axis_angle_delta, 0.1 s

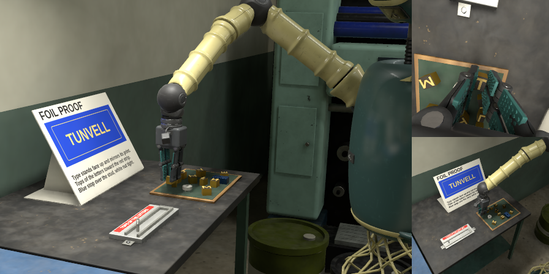R 736 -9 69, 1 1 -100, 90 -44 0, 18. Base. Camera 633 1560 536, 0 -98 -22, -100 -1 2

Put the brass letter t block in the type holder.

position: 0.3 4.1 0.7; rotation: 0.00 0.02 -1.00 17.2; gripper: 0.9
base: 0.0 0.0 0.0
